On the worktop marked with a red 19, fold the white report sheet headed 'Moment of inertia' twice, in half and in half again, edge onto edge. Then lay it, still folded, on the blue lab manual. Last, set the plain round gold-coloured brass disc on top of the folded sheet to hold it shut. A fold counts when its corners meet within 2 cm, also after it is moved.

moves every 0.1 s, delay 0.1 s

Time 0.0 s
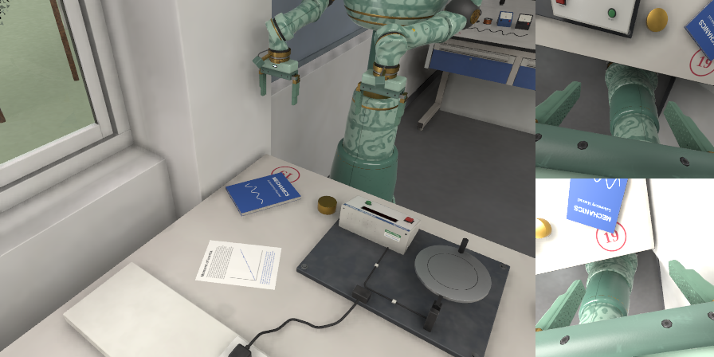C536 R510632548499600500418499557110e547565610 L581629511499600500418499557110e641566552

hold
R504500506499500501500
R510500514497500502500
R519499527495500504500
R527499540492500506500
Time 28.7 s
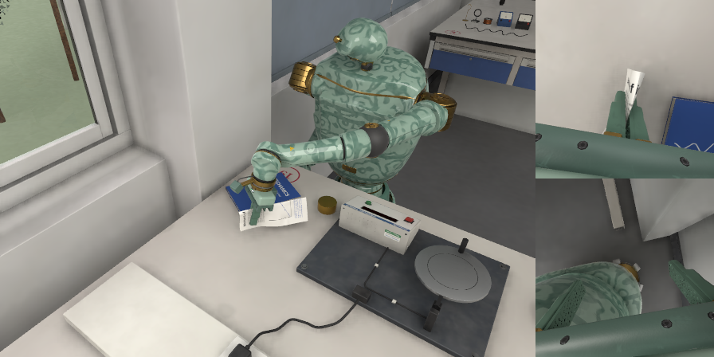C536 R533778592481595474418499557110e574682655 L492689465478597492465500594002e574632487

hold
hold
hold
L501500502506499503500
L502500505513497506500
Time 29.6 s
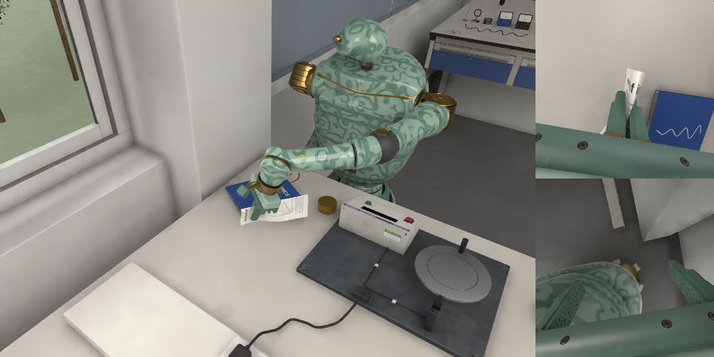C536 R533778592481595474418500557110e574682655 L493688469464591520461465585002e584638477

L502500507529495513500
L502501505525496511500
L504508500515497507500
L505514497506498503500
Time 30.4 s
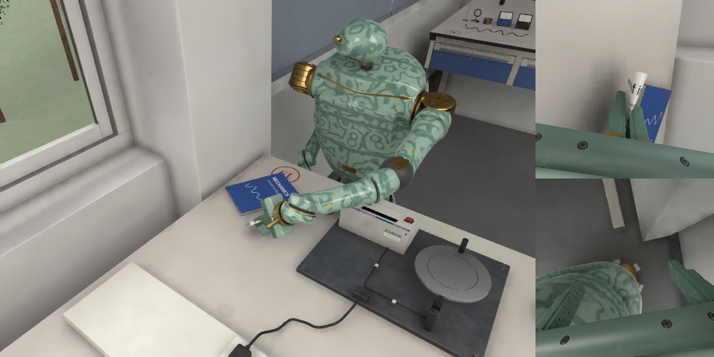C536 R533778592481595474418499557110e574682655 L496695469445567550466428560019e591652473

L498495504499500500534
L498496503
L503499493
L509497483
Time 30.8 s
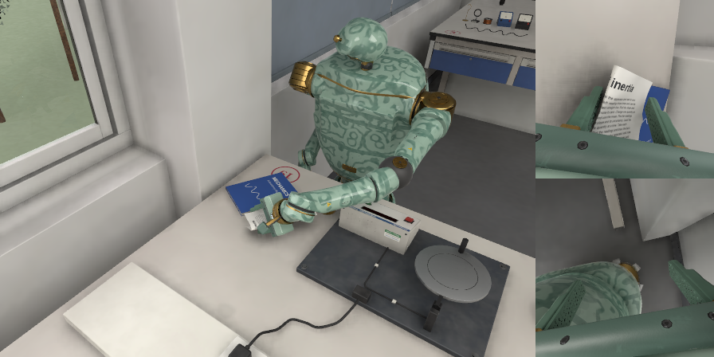C536 R533778592481595474418499557110e574683655 L495693471445567550466428560057e591651473

L514495474
L517492471
L516485472e497494501
L515477475500499499496e498491500
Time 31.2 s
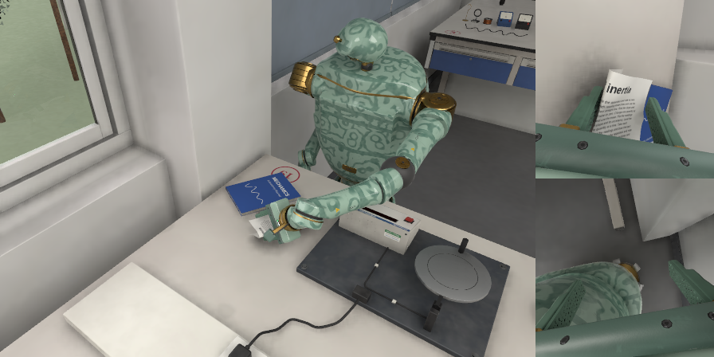C536 R533778592481595474418499557110e574682655 L501691459445568549466428560058e592649472

L513475485500495496500e512491490
L511475494500489493492
L509483501500482488500
L507491503500476484491
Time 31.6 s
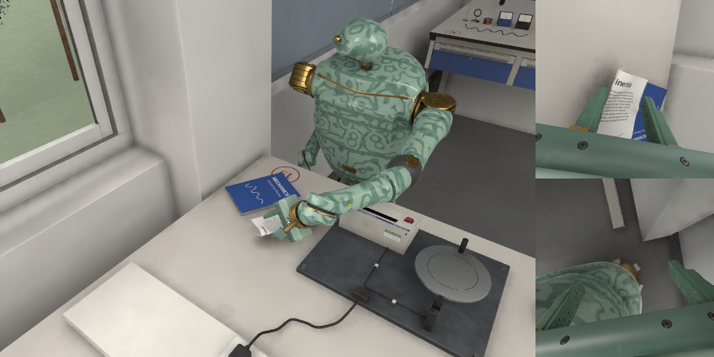C536 R533778592481595474418499557110e574682655 L506681454445571543454431556046e600645467

L507497505500473482500
L507498505500472482492
L508498505500472482500
L509498506500472482491
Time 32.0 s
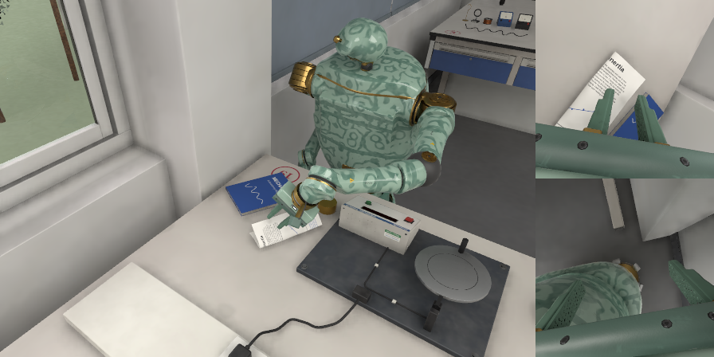C536 R533778592481595474418499557110e574682655 L509680456452585523421447531029e604638464

L510498507500473482500
L511498508500473482492e488471507
L510498508500473482500
L511498508500472481495
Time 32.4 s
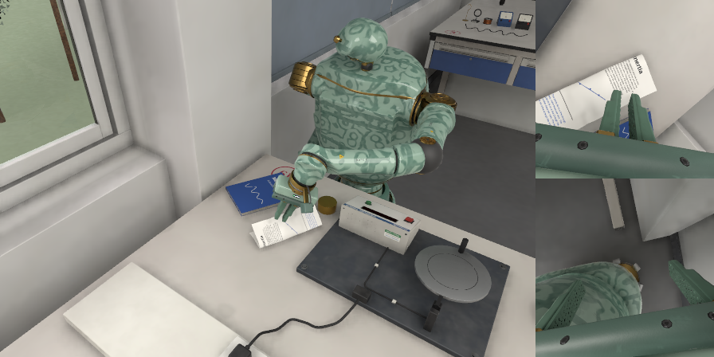C536 R533778592481595474418499557110e574682655 L513679459470595507405470496012e600626466

L511498509500473482500
L510497509499474483495
L508497507499479486500
L506497505500486490500
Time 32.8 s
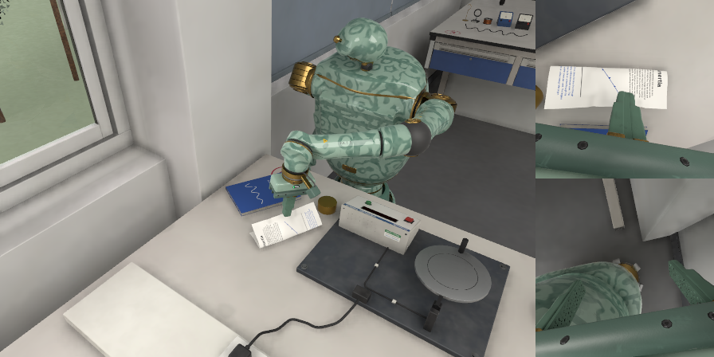C536 R533778592481595474418499557110e574682655 L517678462494600500409494459000e592619473

L504499503500493495500
hold
hold
hold
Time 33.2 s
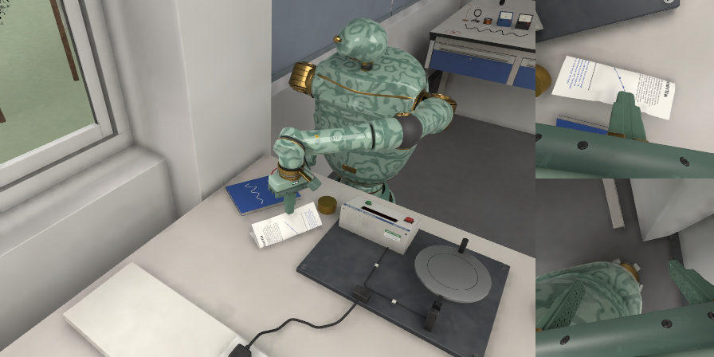C536 R533778592481595474418499557110e574682655 L518678463500600500413500451000e590619474

L502508497
L506517494
L508526492500501500500
L508531492500502500500
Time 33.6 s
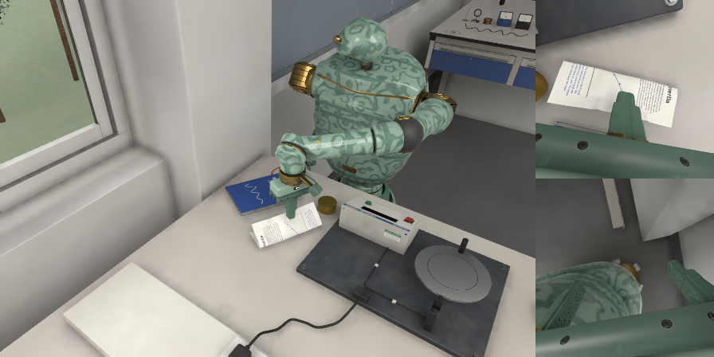C536 R533778592481595474418499557110e574682655 L520684461500600500413500451000e592622472

L505532497
L501529503
L497523507
L496518507
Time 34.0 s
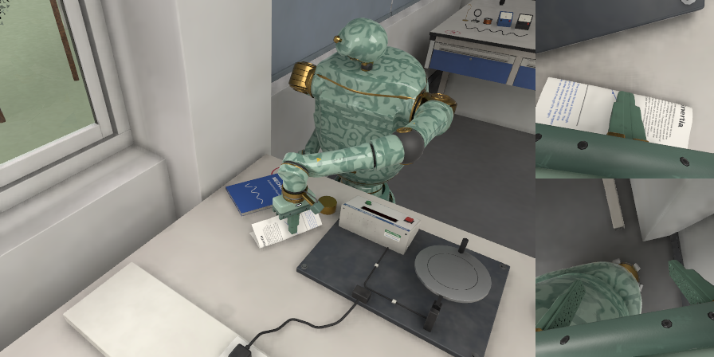C536 R533778592481595474418499557110e574682655 L521697461500600500412500453000e592629471

L497515505
L498513504
L500507503
L500506502
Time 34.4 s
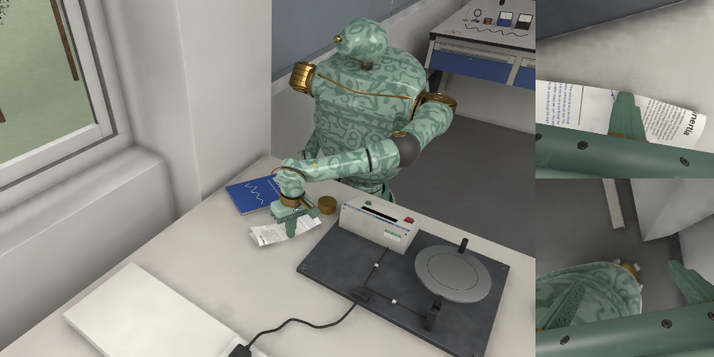C536 R533778592481595474418499557110e574682655 L520700463500600499412500453000e591631472

L500506501501500500500
hold
L500506501500500500510
L501500500500500499509
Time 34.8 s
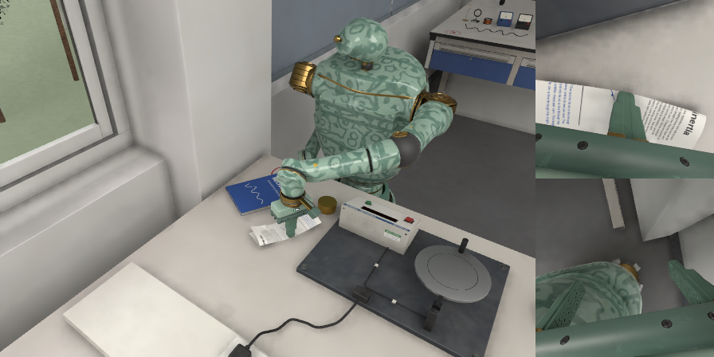C536 R533778592481595474418499557110e574683655 L520700463499600500412499452008e591631471

L502491499500500499540
L501481499500500500540
L500473501500500501540
L499474503500500500540
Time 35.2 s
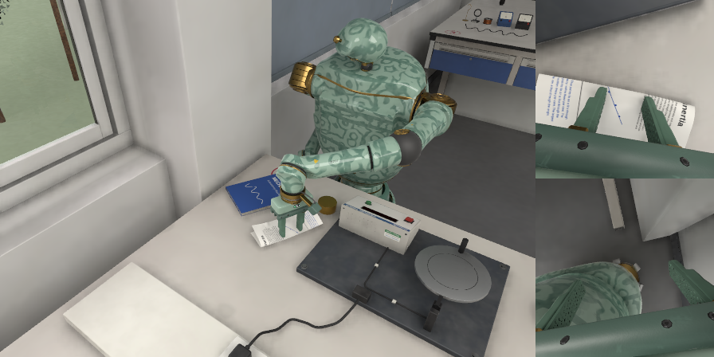C536 R533778592481595474418499557110e574683655 L520694463500600500412500452056e592628471

L499477504500500500540
L499484503500500500524
hold
L500498500
